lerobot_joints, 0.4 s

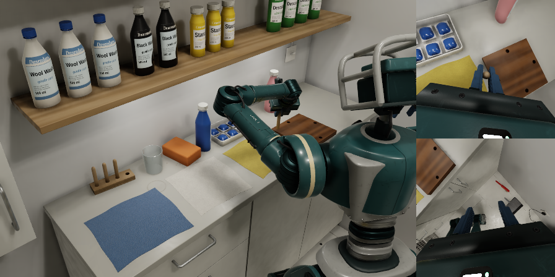R joints 142 87 -109 133 -81 98 -134, 340 -338 215, 35 0 -94, -1 -100 0, 55. L joints 107 27 -104 100 -110 67 -107, 563 63 136, 57 -7 -82, -11 -99 1, 13. Torso joints 376. Base. Camera -704 632 916, 81 -17 -56, -20 -98 0
{"right_j1.pos": 141.9, "right_j2.pos": 87.3, "right_j3.pos": -109.5, "right_j4.pos": 132.8, "right_j5.pos": -80.6, "right_j6.pos": 97.8, "right_j7.pos": -133.7, "right_grip.pos": 50, "left_j1.pos": 106.7, "left_j2.pos": 26.7, "left_j3.pos": -104.3, "left_j4.pos": 99.8, "left_j5.pos": -109.8, "left_j6.pos": 67.3, "left_j7.pos": -106.7, "left_grip.pos": 12, "t1.pos": 375.5, "forward.pos": 0.0, "left.pos": 0.0, "turn_left.pos": 0.0}

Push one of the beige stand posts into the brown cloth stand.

{"right_j1.pos": 141.9, "right_j2.pos": 87.4, "right_j3.pos": -109.5, "right_j4.pos": 132.8, "right_j5.pos": -80.6, "right_j6.pos": 97.8, "right_j7.pos": -133.8, "right_grip.pos": 50, "left_j1.pos": 102.9, "left_j2.pos": 10.5, "left_j3.pos": -101.8, "left_j4.pos": 81.0, "left_j5.pos": -107.0, "left_j6.pos": 63.9, "left_j7.pos": -116.1, "left_grip.pos": 0, "t1.pos": 375.5, "forward.pos": -0.3, "left.pos": 0.1, "turn_left.pos": 0.0}
